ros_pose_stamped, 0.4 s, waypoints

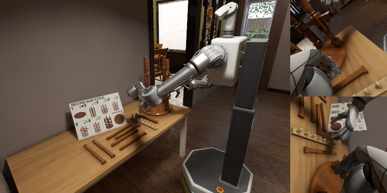R 439 -17 822, 26 -33 -91, 78 63 0, 44, tips 14 21 134, 25 81 136, 6 81 135, -11 81 131. L 594 204 743, 0 0 -100, 7 100 0, 70, tips 12 -8 134, 25 -94 135, 6 -94 135, -11 -94 131. Base. Camera -198 1210 1411, 56 -73 -39, -80 -60 -4
right_pose: {position: {x: 0.4388, y: -0.0167, z: 0.8223}, orientation: {x: 0.419, y: 0.882, z: -0.094, w: 0.195}}
right_gripper: {position: 0.0440}
right_thumb: {thumb_x: 0.0136, thumb_y: 0.0207, thumb_z: 0.1343}
right_index: {index_x: 0.0253, index_y: 0.0808, index_z: 0.1356}
right_middle: {middle_x: 0.0065, middle_y: 0.0810, middle_z: 0.1351}
right_ring: {ring_x: -0.0115, ring_y: 0.0811, ring_z: 0.1311}
left_pose: {position: {x: 0.5944, y: 0.2039, z: 0.7427}, orientation: {x: -0.035, y: -0.999, z: -0.001, w: 0.001}}
left_gripper: {position: 0.0696}
left_thumb: {thumb_x: 0.0116, thumb_y: -0.0079, thumb_z: 0.1337}
left_index: {index_x: 0.0247, index_y: -0.0938, index_z: 0.1352}
left_middle: {middle_x: 0.0064, middle_y: -0.0936, middle_z: 0.1350}
left_ring: {ring_x: -0.0112, ring_y: -0.0943, ring_z: 0.1314}
base: {forward: 0.0000, left: 0.0000, turn_left: 0.000}

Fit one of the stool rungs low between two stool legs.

right_pose: {position: {x: 0.4447, y: -0.0248, z: 0.8223}, orientation: {x: 0.420, y: 0.881, z: -0.094, w: 0.195}}
right_gripper: {position: 0.0445}
right_thumb: {thumb_x: 0.0139, thumb_y: 0.0206, thumb_z: 0.1344}
right_middle: {middle_x: 0.0064, middle_y: 0.0811, middle_z: 0.1351}
right_ring: {ring_x: -0.0116, ring_y: 0.0811, ring_z: 0.1311}
left_pose: {position: {x: 0.5942, y: 0.2041, z: 0.7427}, orientation: {x: -0.035, y: -0.999, z: -0.001, w: 0.001}}
left_gripper: {position: 0.0701}
left_thumb: {thumb_x: 0.0111, thumb_y: -0.0069, thumb_z: 0.1343}
left_index: {index_x: 0.0247, index_y: -0.0939, index_z: 0.1353}
left_middle: {middle_x: 0.0065, middle_y: -0.0934, middle_z: 0.1353}
left_ring: {ring_x: -0.0112, ring_y: -0.0950, ring_z: 0.1314}
base: {forward: 0.0001, left: -0.0007, turn_left: 0.000}
